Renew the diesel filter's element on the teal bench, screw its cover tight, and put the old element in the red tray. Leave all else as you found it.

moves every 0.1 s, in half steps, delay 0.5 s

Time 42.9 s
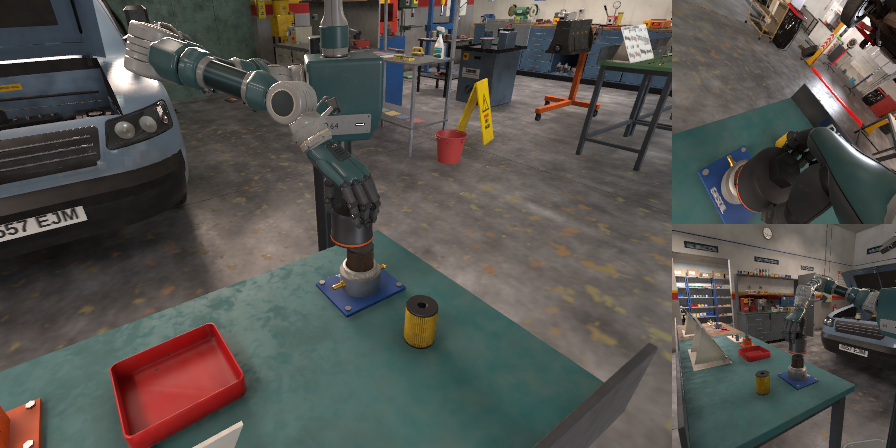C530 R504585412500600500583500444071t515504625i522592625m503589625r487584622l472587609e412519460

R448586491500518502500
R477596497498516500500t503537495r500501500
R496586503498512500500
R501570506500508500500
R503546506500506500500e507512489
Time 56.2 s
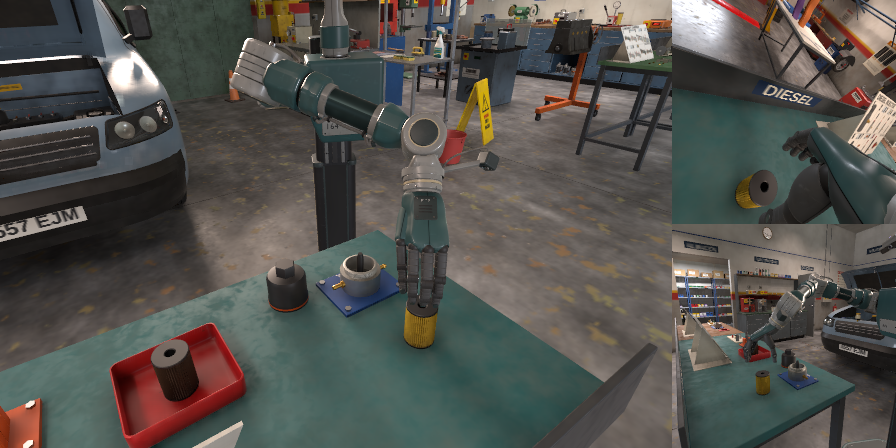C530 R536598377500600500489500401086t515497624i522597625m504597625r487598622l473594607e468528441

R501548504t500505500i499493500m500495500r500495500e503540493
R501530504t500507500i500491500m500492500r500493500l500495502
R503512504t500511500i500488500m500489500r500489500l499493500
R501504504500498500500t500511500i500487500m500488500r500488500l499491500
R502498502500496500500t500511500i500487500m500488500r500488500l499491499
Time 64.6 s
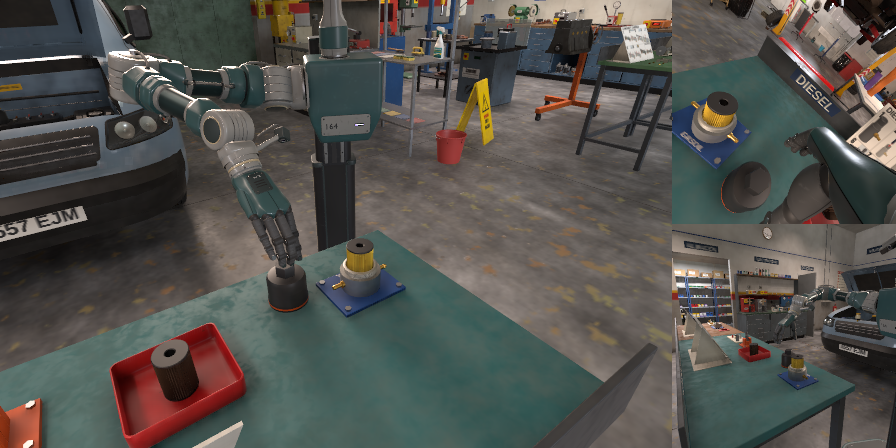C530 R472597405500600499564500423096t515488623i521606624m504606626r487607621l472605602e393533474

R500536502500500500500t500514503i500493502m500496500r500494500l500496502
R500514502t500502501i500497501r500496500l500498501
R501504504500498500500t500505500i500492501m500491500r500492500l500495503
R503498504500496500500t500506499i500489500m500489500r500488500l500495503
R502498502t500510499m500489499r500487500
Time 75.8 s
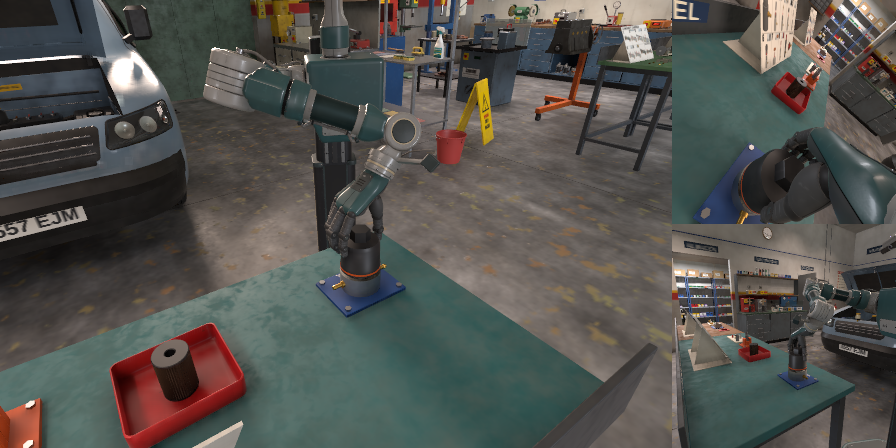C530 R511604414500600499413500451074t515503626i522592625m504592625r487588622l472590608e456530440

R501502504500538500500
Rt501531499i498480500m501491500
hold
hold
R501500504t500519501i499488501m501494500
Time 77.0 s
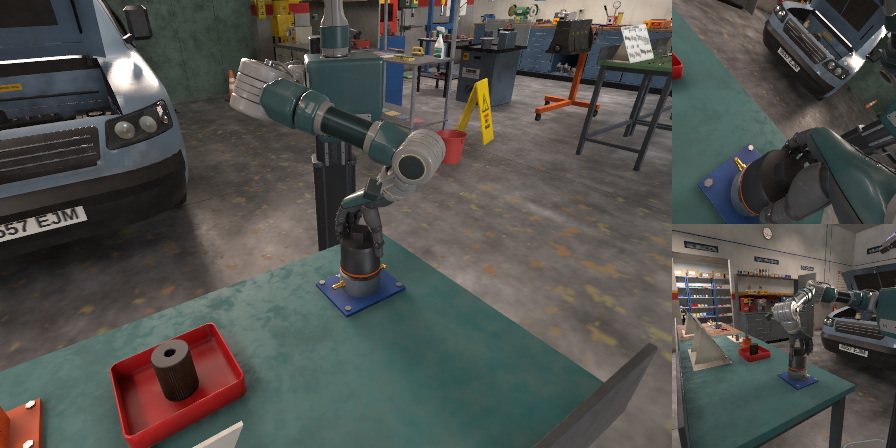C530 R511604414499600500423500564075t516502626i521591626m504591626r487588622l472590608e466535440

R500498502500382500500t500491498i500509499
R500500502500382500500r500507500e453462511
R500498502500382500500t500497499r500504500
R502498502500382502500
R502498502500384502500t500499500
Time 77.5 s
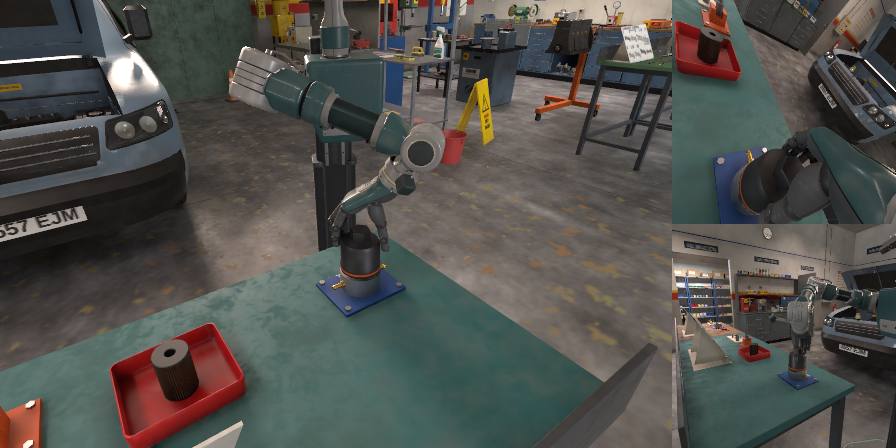C530 R511603414500600500401500514084t516498626i521597626m504596626r487594622l472594607e466530441

R502500502500384500500t500499500
R500498502500384498500e395496527
R501498504500382500500
R500498502500384500500
R502502502502390500500t500502501i500496502m500498500r500498500l500499501e428498532
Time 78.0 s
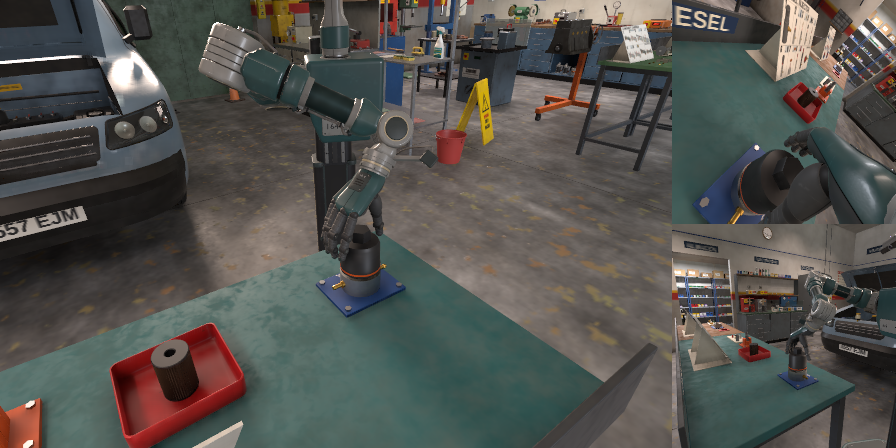C530 R511603414500600500437500422096t515489623i521605624m504606626r487607622l472604602e452521444

R500500498502408498500t500504501m500495499r500495500l500497502e463476527
R502498500500428498500m500496500r500496500
R502496498500442498500
R502500498500448498500m500498500e478526501
R502498498500462498500t500506500i500494500m500493500r500494500l500496502
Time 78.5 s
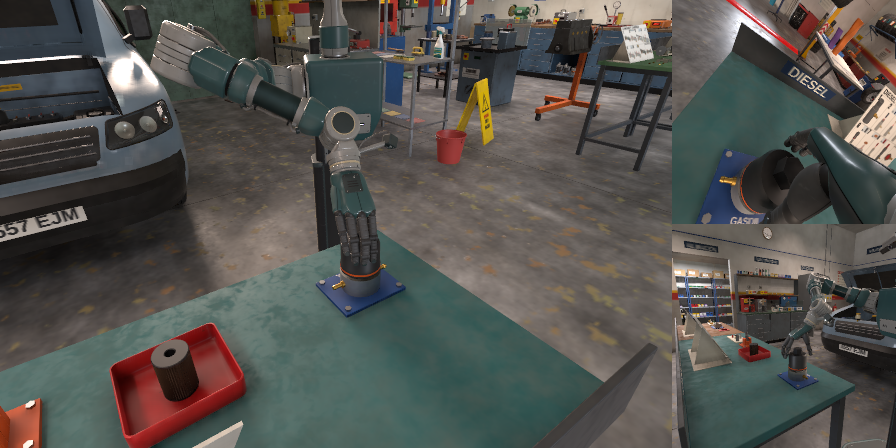C530 R511603414499600500533500406096t515488623i521606624m504606626r487607622l472604602e428520450

R500502502t500511500i500489500m500488500r500489500l500491504e479542495
R502500502500494500500i500490499m500488500r500489500l500491504e485530496
R503504504t500505499i500491499m500488500r500489500l500492503e488524498
R503502504500516500500t499501501i499497501m500499500r500496500l500497501e492514499
R501500504500542502500t500517503i499491501m500497500e493520497
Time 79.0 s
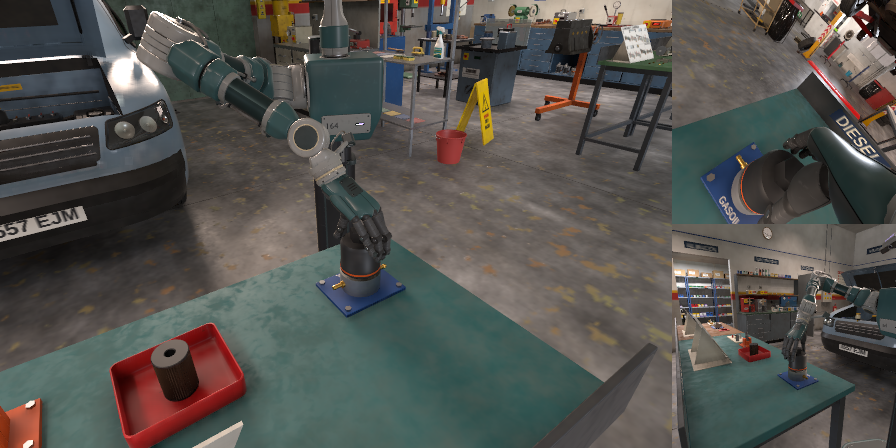C530 R511603414499600500583500445095t515492624i521602626m504602625r487602622l472602604e422517454

R501500504500558502500t501534501i499485501m500494499e491532493
R500502502500566500500t502536499i499482500m500492499e500536488
R502502502500580500500t502534498i499480500m500489499r500499500l500498501
R502502500498594500500i499479499m500488499
R504502499498606500500
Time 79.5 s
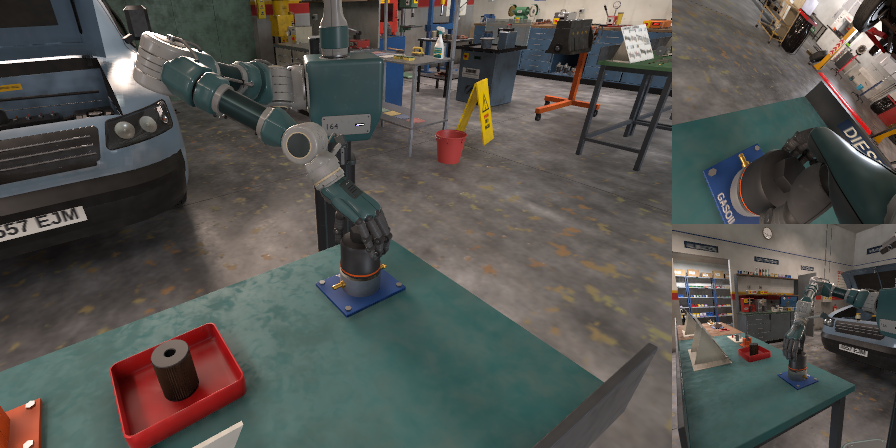C530 R511604413500600500586500449077t515499625i521591625m504590625r487588622l472591609e419524453

R502502500500614500500
R502502500500620502500e606496463
R500500500500622502500
R500500502500622502500
R500500502500622502500e599504484
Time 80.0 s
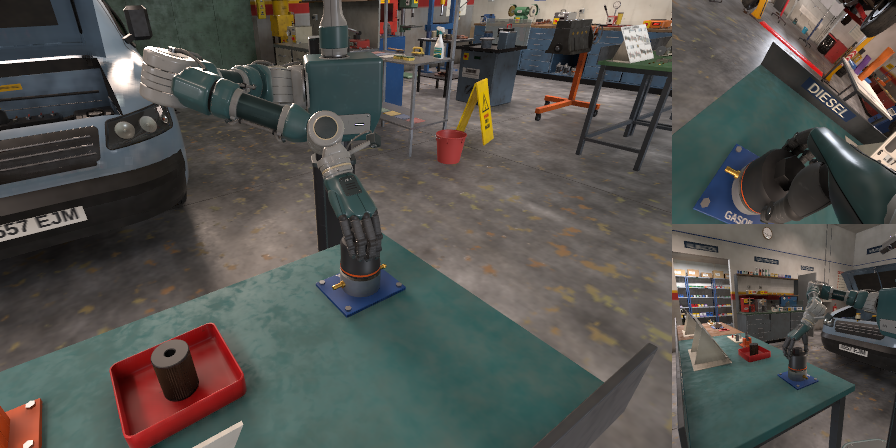C530 R511604414500600500540500408074t515503626i521592626m504592625r487588622l472590609e423530450

R500500502500620502500e594500491
R500502502500620502500e585492498
R500502502502622500500e570504498
R500500502502622500500e559506500
R502500502502622500500
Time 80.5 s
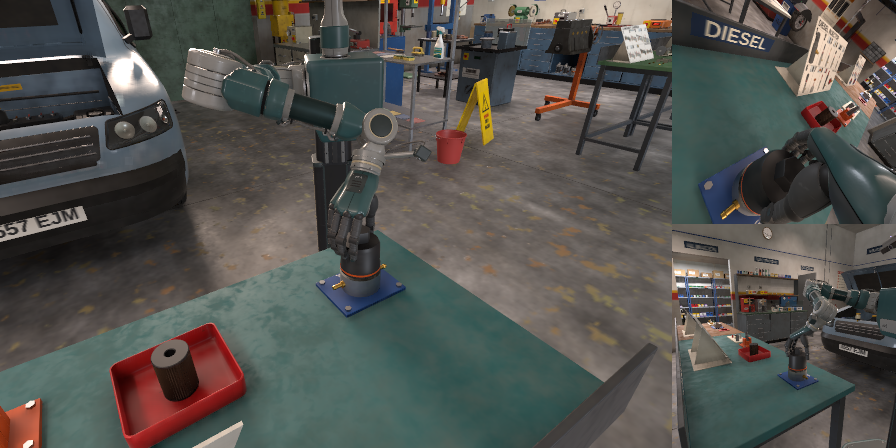C530 R511604414501600500443500418074t515502626i521591626m503591625r487588622l472589609e446531441

R503500504500620500500e522528495
R503500504500592500500
R501500504500548500500
hold
hold
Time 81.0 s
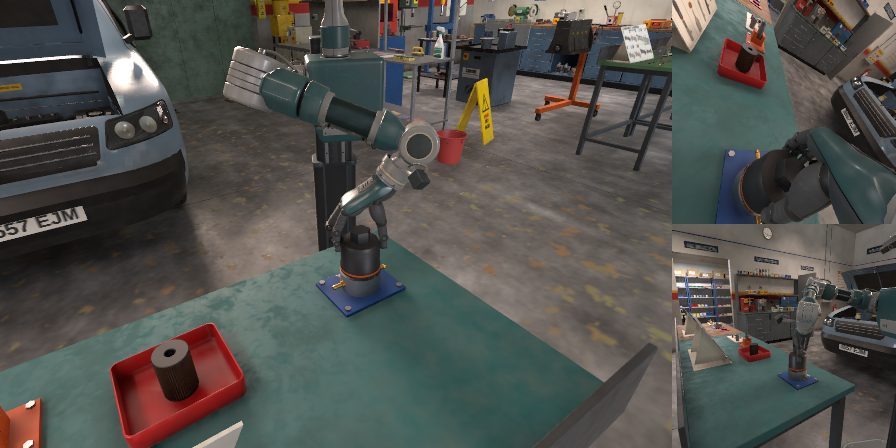C530 R511604413500600500400500507074t514502626i521591626m503591625r487588622l472589609e465531440

Rt503532498i499481500m501490499
R502498502500498500500t501515501i499491501m500495500
R502498502500496500500t499500500i500501500m499500500
R502498502500492500500t499499500m500501500r500501500l500501500
R502498502500482500500t499498500i500501500m500501500r500502500l500502499
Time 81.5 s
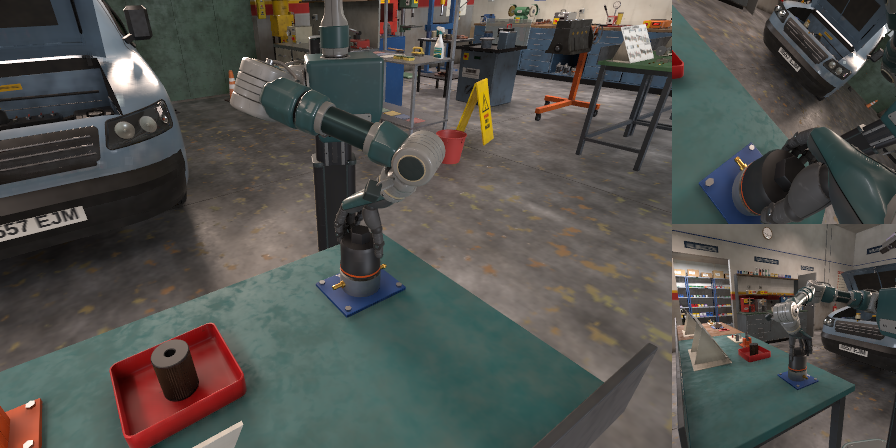C530 R511604414499600500424500565074t514503626i521591626m503591625r487588622l472589609e467534440

R503498504500446500500t499499500i500501500m501502500r500503500l500503499
R503498504500410500500t500498500i500503500m500503500r500504500l500504498
R501498504500388500500t500492498i500508500m500513500r500511500l499512495
R500500502500382500500t500491498i500508500m500512500r500513500l500510496e477460509
R500500502500382500500t500492498i500506499m501509500r500511500
R500498502500382500500t500495499i500504499r500508499l500507496
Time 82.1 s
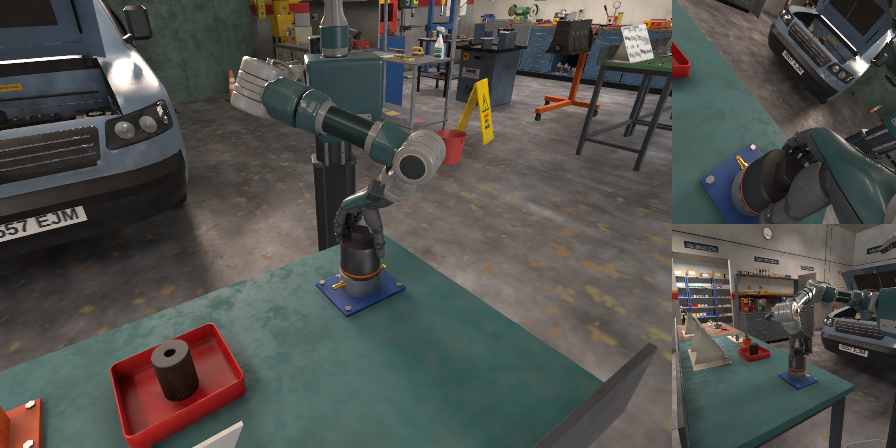C530 R511604413500600500420500560078t515500626i521593625m503593625r487588622l472589609e467534440

R503498504500382500500t501497499
R503498504500382500500
R503498504500384500500e418476518
R500498502500384500500t500499500
R500498502500382500500
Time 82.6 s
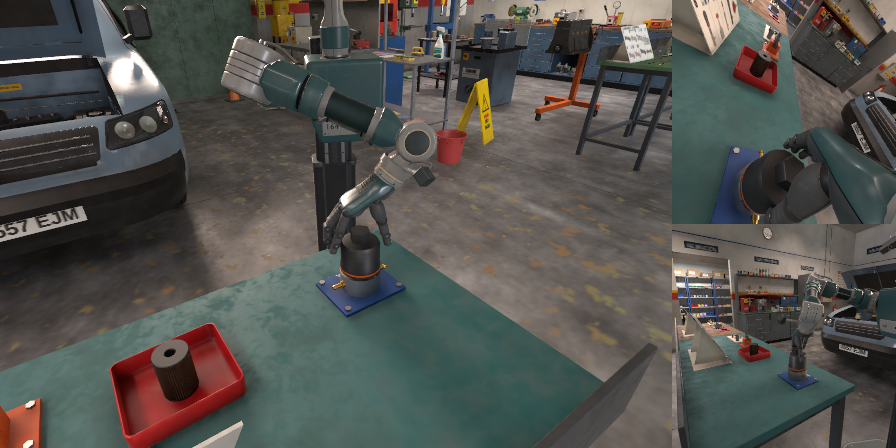C530 R511604414500600500404500473096t514491624i521603625m503605625r487603622l472599605e463526442

R500500502500382500500
R500500502500386498500e405510532
R502500502500390498500t500503501i500498501m500498500r500497500l500499501e432490534
R502498502500408498500t500505502m500499500r500496500l500497502e468470529
R502498500500430498500t500515503i500493502m500496500
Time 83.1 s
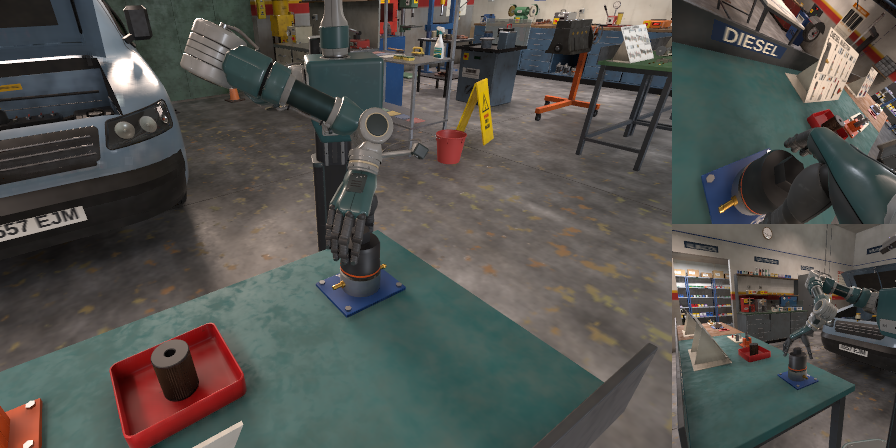C530 R511604414500600500473500404096t515488623i521604625m504606625r487607621l472604602e444519446

R500498498500444498500t500502500i500499500l500498501
R500500498500448500500t500499500m500499500r500499500e478522501
R500498498500460500500t500501499i500497499m500496500r500493500l500496502
R500500502500478500500t500509500i500490500m500491500r500488500l500493503e477540495
R502502502t500511500i500488500m500488500r500487500l500489504
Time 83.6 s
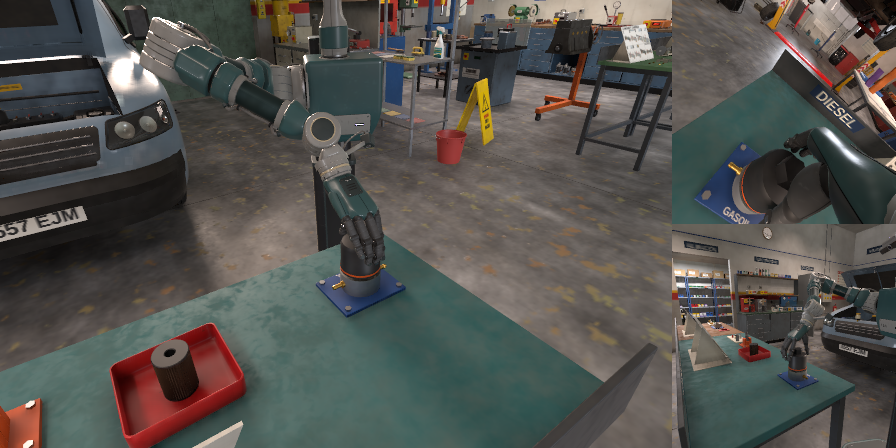C530 R511604414499600500563501423096t515490624i521603625m504605625r487604621l472603603e425517453

R503504504500500500500t500510500i500489500m500488500r500488500l500493503e489526495
R503502504500516500500t500499500i501500500m500501500r500497500l500499500e492520497
R503502504502538500500t501516501i500494501m500499500l499504499e490522497
R503502504500554500500t502531499i499486501m500496500e495532493
R502502502500562500500t504540495i499480500m500491499e500538488
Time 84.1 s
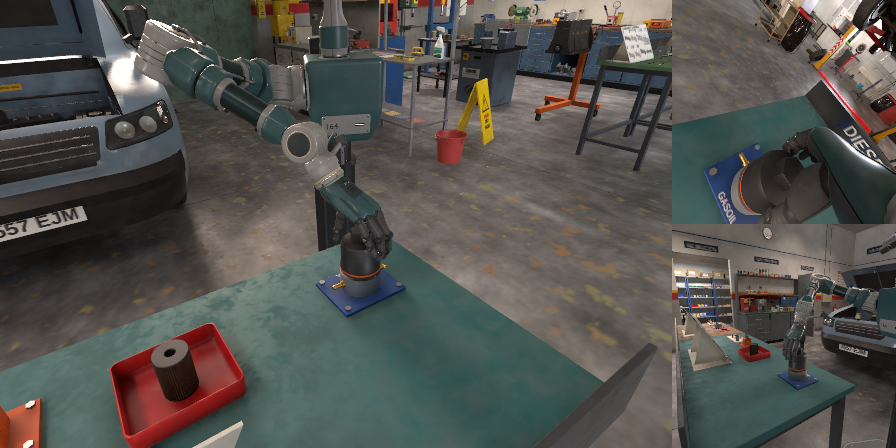C530 R511604414500600500588500452084t515498625i521596626m504599625r487596621l472596607e421520454

R504502499498574500500i499479499
R504502499498590500500i499477499m500489499r500499500l500499500
R506502499498604500500
R504502499500614500500
R504502499500620502500m500490499e604498463
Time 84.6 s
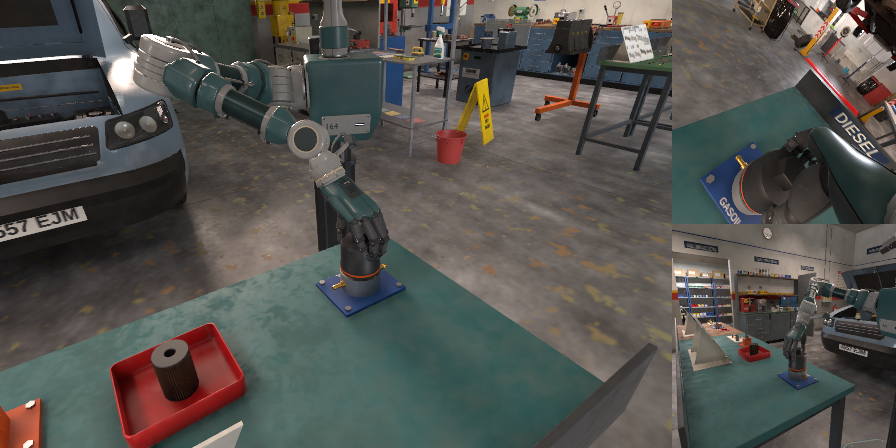C530 R511604414500600500576501435075t514503625i521592626m504593625r487588621l473589609e419526453

R502502500498622502500
R502502500498622502500
R500502500500622502500e596514480
R500502500500622502500e595504489
R500502502500622502500e584502494
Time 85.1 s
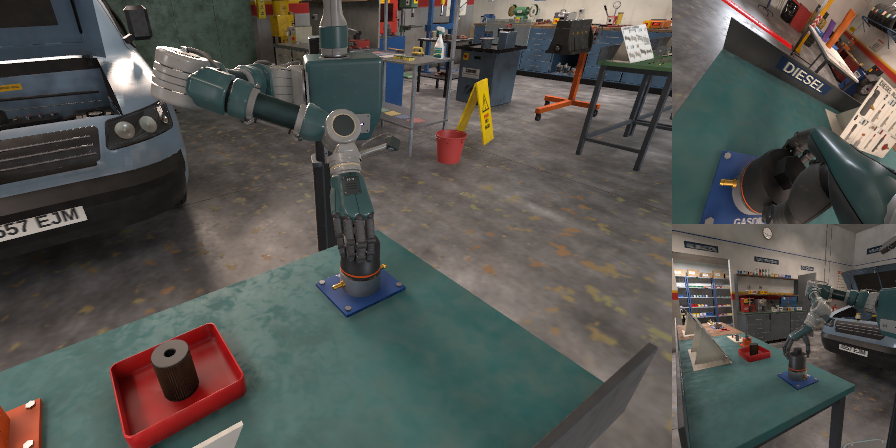C530 R511604414501600500507500400073t514504625i521592625m504592625r487588621l472589609e430529446

R500500502500622502500e573500500
R498502502502620502500e559508500
R498500502500620502500e546510500
R500500502500622500500t505537495m501491500
R500500502500602500500
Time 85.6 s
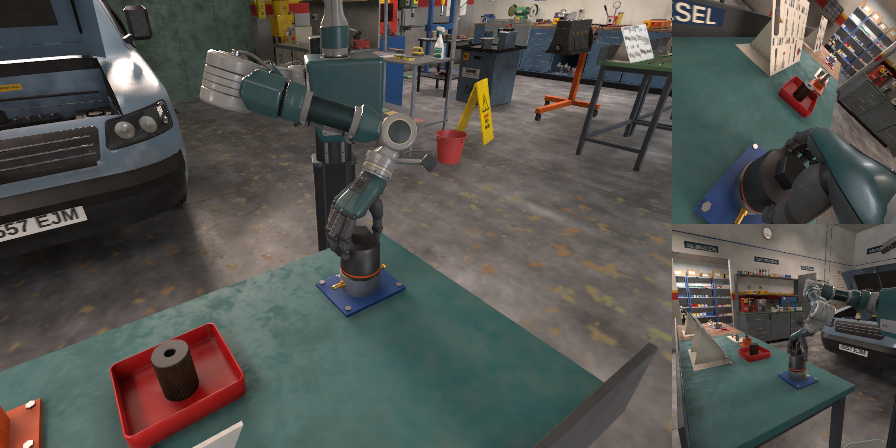C530 R511605414501600500417501444073t514504625i521592625m503592625r487588621l472589609e455531440

R498500502502558500500
hold
hold
R499498504500498500500t503530497i498482500m501492500
R499498504500496500500t501512500i499493500m500497500
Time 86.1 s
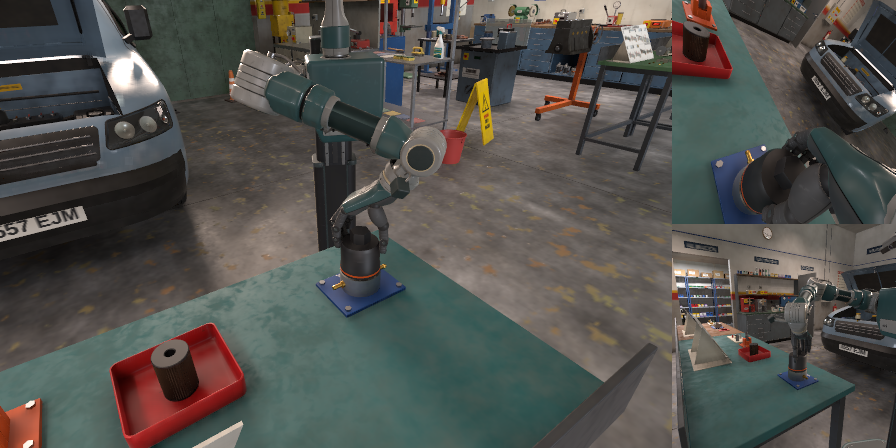C530 R511605414500600499410500543073t515504625i521592625m503592625r487588621l472589609e467533440

R501498504500492500500t499500500i500501500m500501500
R500498502500482500500t499499500m500502500r500502500l500501500
R500498502500446500500t499499500i501502500m500503500r500503500e509480505
R501498504500408500500t500499500i500502500m500503500r500504500l500502499
R503498506500386502500t500496500i500505500m500505500r500506500l500506498
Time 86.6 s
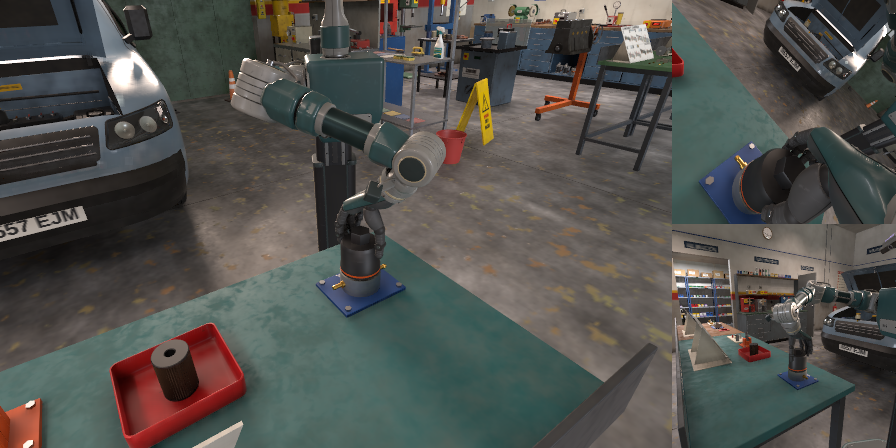C530 R511605414500600500423500564073t515504625i521592625m504592625r487588621l472589609e467535440

R503498504500382502500t500490499i500507500m500510500r500513500l500513494
R502498502500382500500t500487498i500507500m500510500r500515500
R502498502500382500500t500491499i500505500r500511500l500508496
R500498502500382500500i500504499e441464512
R500500502500384502500
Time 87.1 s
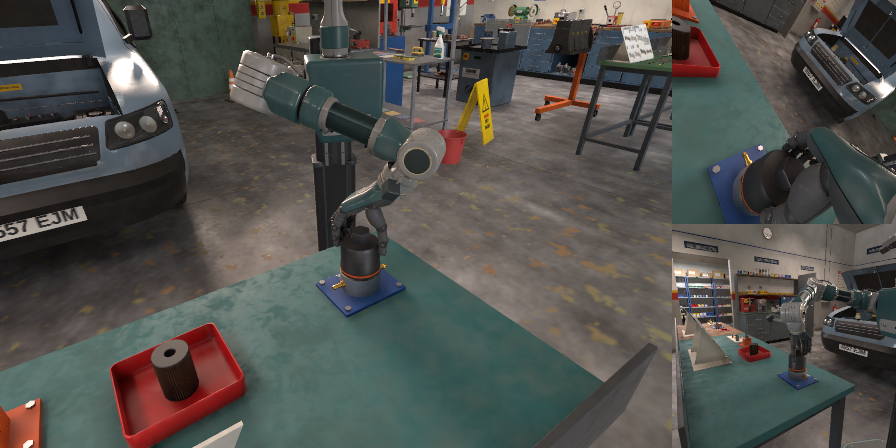C530 R511605413500600499406500534080t515500625i521595625m503595625r487590621l472591609e467531440

R502500502500384500500
R502500502500382500500
R502498502500382500500
R500498502500384500500e397502531
R500498502500390500500
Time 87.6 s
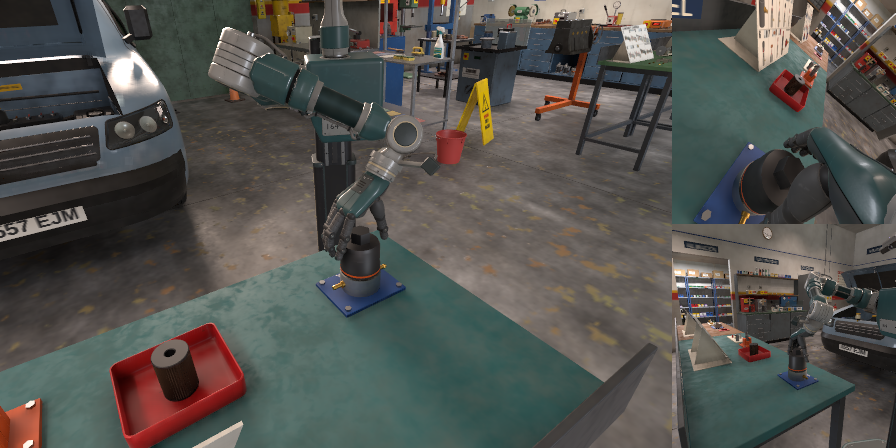C530 R511604414500600500422500437096t515488623i521603625m503606626r487607621l472604602e457522443

R500498502502394498500t500504501i500499500m501499500r500499500l500499500
R502500502502410498500t500505502m501500500r500495500l500497502e457490524
R502498498500428498500t500510503i500497501m500499500
R504498497500442498500t500501501i500501500m500497500r500497500l500499501
R502498500500446500500t500504501m500499500e482516503
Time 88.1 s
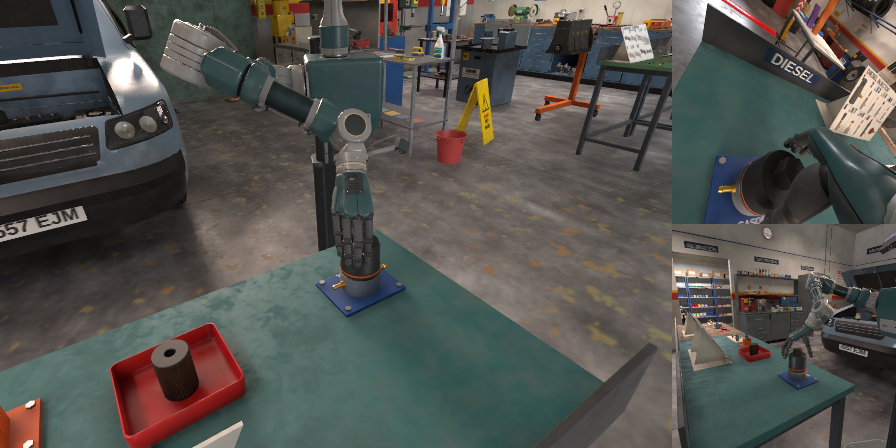C530 R511605414499600500513500401096t515488623i521604625m503606626r487607621l472604602e434519448

R500500500500458500500t500498499i500502499m500499500r500498500l500499501
R500500502500476498500t500505500i500496500m500494500r500492500l500494503e477538497
R502502502t500509500i500491500m500489500r500488500l500491504e483532496
Rt500510500i500494499m500489500r500488500l501492504e488526498
R503502504500514502500t499506500m500488500r500495500l501491503e493518497
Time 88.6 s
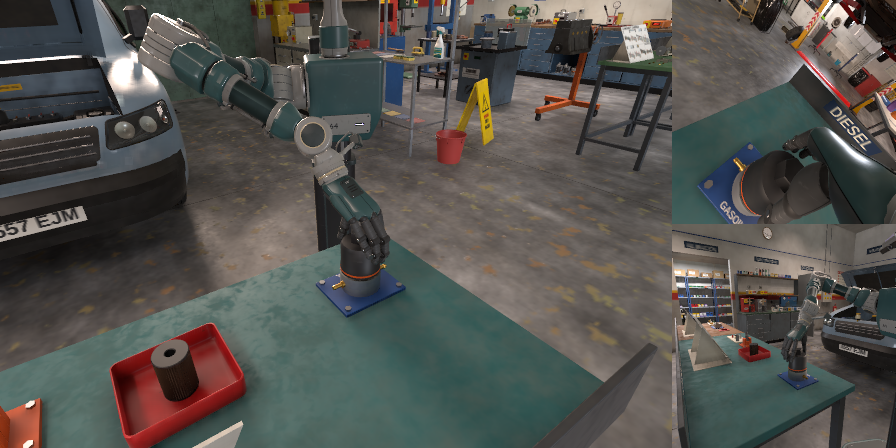C530 R511604414499600500577501436092t515495625i521600626m504605625r487602622l472602604e424517453

R503502504500536502500t500503501i500505500m500499500r500502500l501500500e492520497
R503502504500554500500t501518501i500496502m500498500l500503499e493534493
R502500502500564500500t503533498i499488502m500494499e496542488
R502500502498576500500t504538496i499483501m500491499
R504500499498592500500i499484500m500489499r500499500
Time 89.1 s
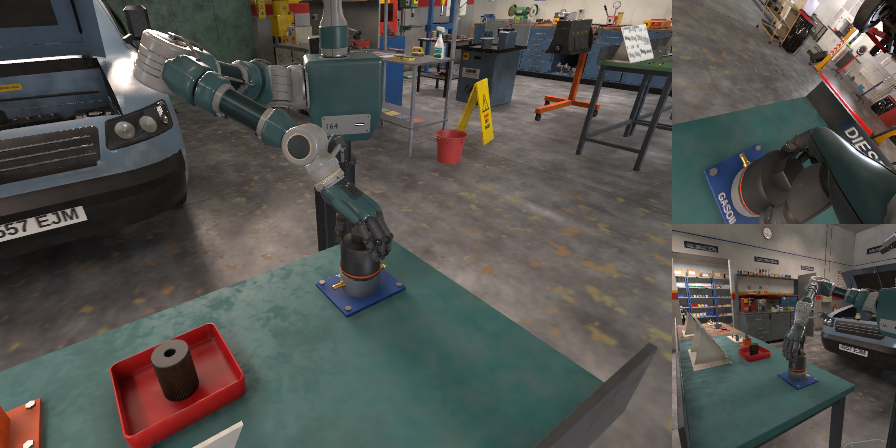C530 R511605414500600500588500452078t515500625i521592627m504594625r487591621l472594608e420524453

R506498499498604500500t503535495i499483500m500488499l500499501
R506498497498614500500e590494463
R504498497498620500500r500499500
R504498499498622500500
R502498500498622502500
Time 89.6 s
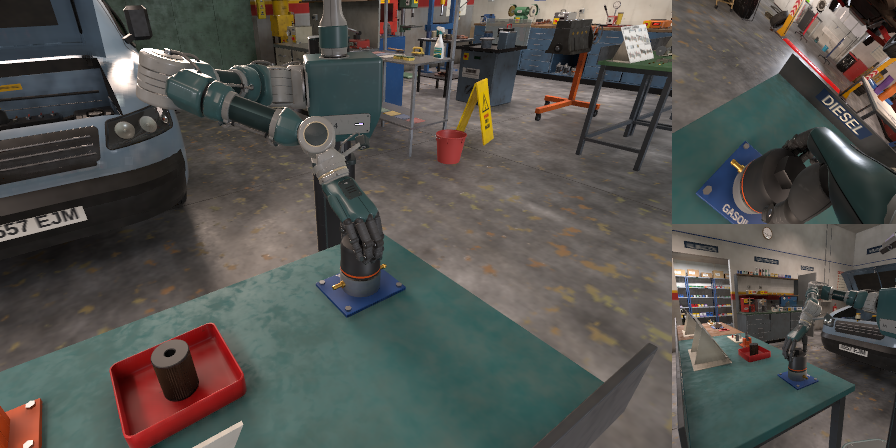C530 R511605414499600501558501419074t515505625i521594627m504593625r487593622l473594607e420531451

R502498500498622502500e603502483
R502498500498622502500e596496491
R500498500498622502500e586496496
R500498500500622502500e575498500
R500498500500622502500e563496503
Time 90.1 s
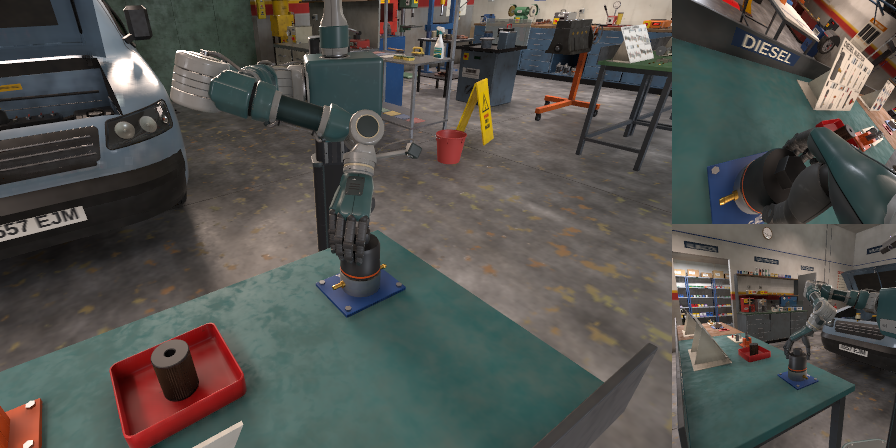C530 R511605414501600501466501406073t514505625i521593626m503592625r487591622l473593608e440531442

R500498500500622502500
R500498502500620502500
R500498502500600500500
R498498502500556500500
hold
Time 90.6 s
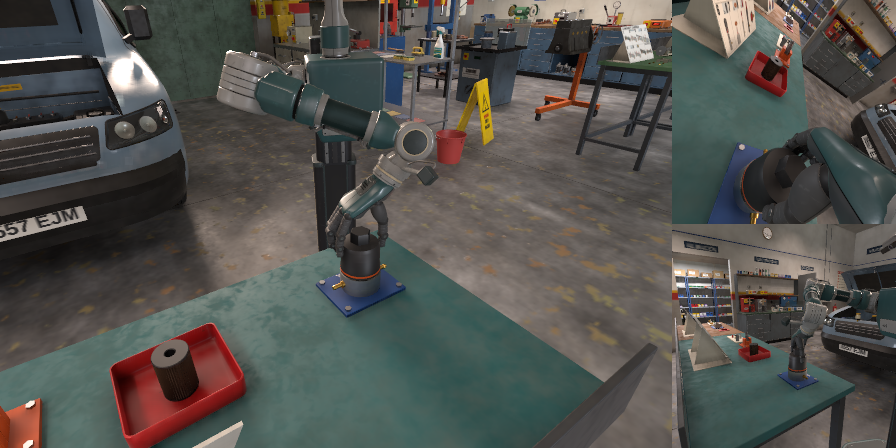C530 R511605414501600500402501482073t514505625i521594626m503593625r487591622l473593608e462531440

R501498504500502502500
hold
hold
R501496504t503527498i499485501m501490500
R501496504500496500500t501510500i500494501m500496500
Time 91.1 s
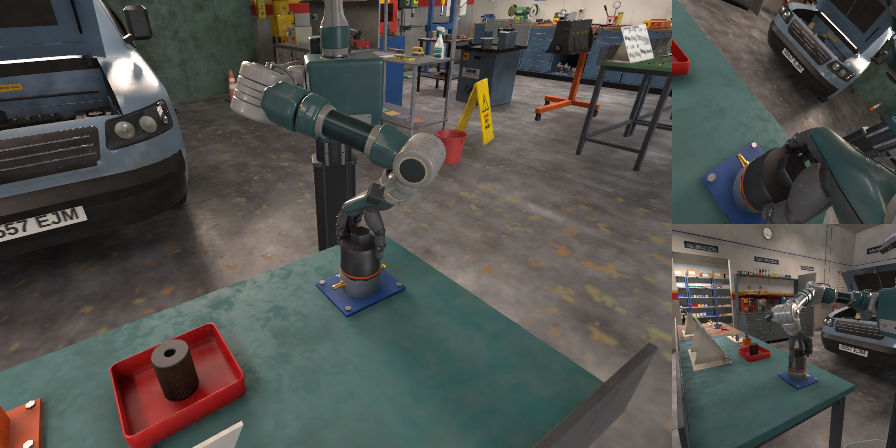C530 R511605413500600500423501564073t515506625i521594626m503593625r487591622l473593608e466536439

R501496504500492500500t500499500i500501500m500501500
R501496504500482502500t499499500i500501500r500502500l500501500
R500496502500446502500t499499500i500502500m500502500r500503500l500502499
R502498502500408500500t499499500i500503500m500503500r500504500l500503499e503470506
R503498504500386500500t499495500i500505500m500506500r500506500l500505498
R501498504500382502500t499487498i500507499m500510500r500511500l500511494
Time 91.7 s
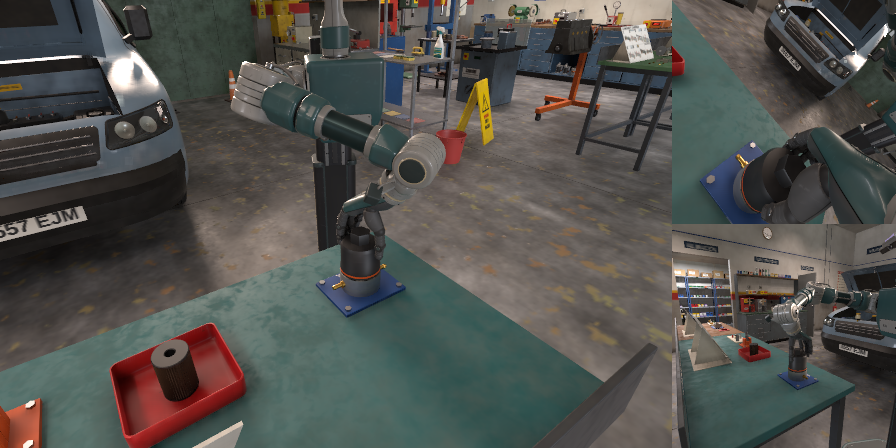C530 R511605413500600500423500564074t516505625i521594626m503593625r487591622l473593608e466536439

R500498502500382502500t500487498i500506498m501509500r500508500l500509495
R500500502500382500500i500504499m501506500r500507500
R500500502500382500500i500503499r500504500
R501498504500382500500l499502499e428468516
R502498502500384500500
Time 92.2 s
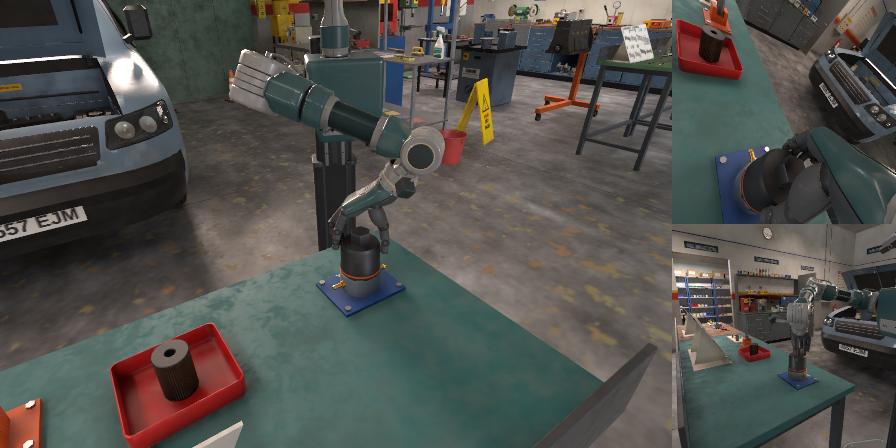C530 R511605413500600500401500514082t515501625i521599626m503597625r487596622l472596606e466531440

R503498504500384500500
R502498502500382500500
R500498502500384500500e397504529
R500498502500388500500
R500498502500394500500t500501500i500499500m500499500r500499500l500499500e428500530
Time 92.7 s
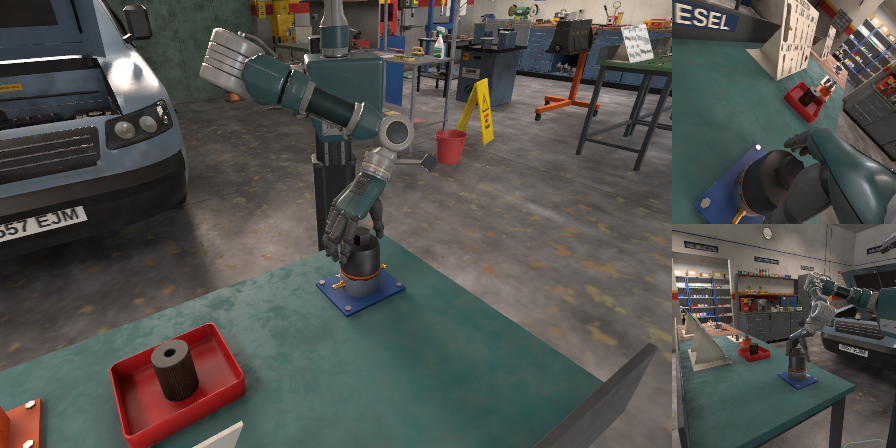C530 R511605413500600500437500422096t515488623i521604625m504606625r487607622l473603603e453522443

R502500502502410498500r500495500l500497502e457486526
R502498500502430498500t500514503i500492502m500494500
R502498498502442498500t500503501i501500500m500497500r500498500l500499501
R500498498500446498500i500503499m500498500r500499500
R500498500500456498500t500503499i500508498m500497500r500495500l500498501
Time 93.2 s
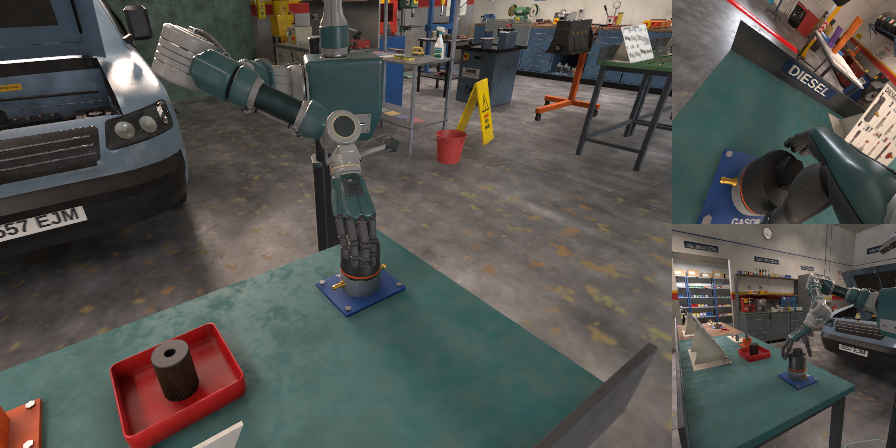C530 R511605414499600500532500405096t515488623i521605624m504606625r487607622l472604602e429521449

R500500502t500511500m500491500r500489500l500493503e481532497
Rm500488500r500488500l501491504
R502502502t500511500m500488500r500488500
Rt500503500i500499500m500501500r500501500l500499500
Rt500515501i500493502m500499500
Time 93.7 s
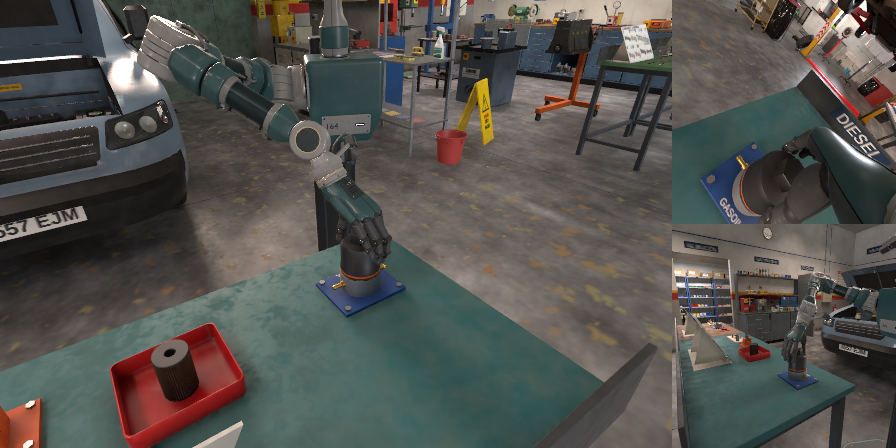C530 R511605414499600500582501443091t515494625i521597627m504602625r487603622l472602604e423518453

Rt501530498i500485503m500496500
R502500502500502500500t502540495i500483502m500491499
R504500501498522500500l500501500e500508498
R504502501500544500500t502539494i499484502m500489499r500499500l500499501e493520497
R504502501500558500500i499485502e493538491
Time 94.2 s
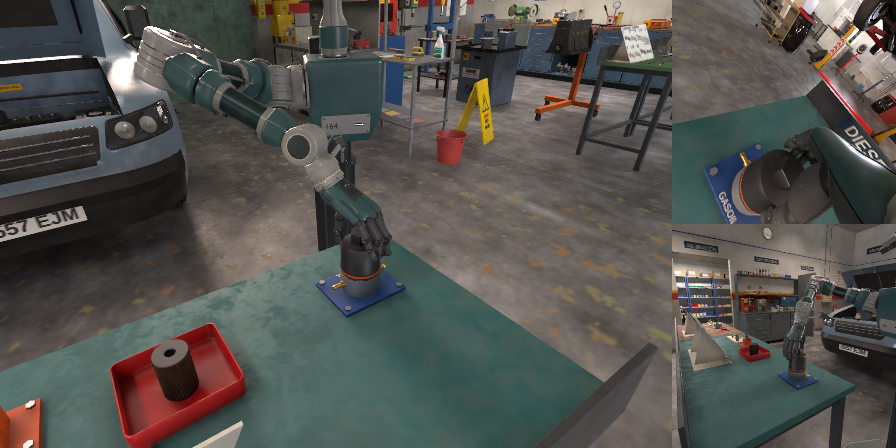C530 R511605414500600500587500452081t515501624i521603625m504592625r487588622l473593608e421522453

R504502501500564500500e492550487
R504502499498584500500t504539494e513558476
R504502499498606500500
R504502499498620502500
R504502499498622502500
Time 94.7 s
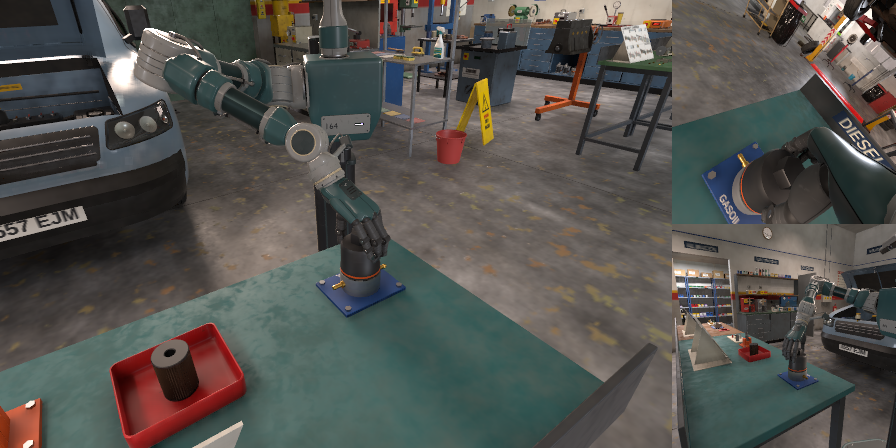C530 R511605414500600500580500440075t514504625i521595627m504592625r487594622l472595607e420523453

R504502499498622502500e610496464
R502502500498622500500
R502502500498622502500e604502479
R502502500500616502500t506539494i499485502e597496488
R502502500500592502500
